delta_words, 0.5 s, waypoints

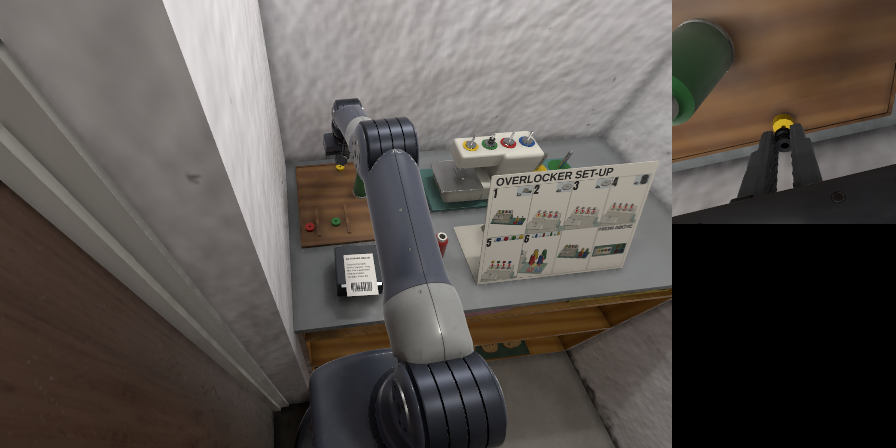R 17 723 773, -6 96 28, -98 0 -19, 14. Base. Head -7 54. Camera 817, 0 81 59, 100 0 0

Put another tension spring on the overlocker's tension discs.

R right 173 up 104 near 22 cw 1 close 14 B500500500 E500500
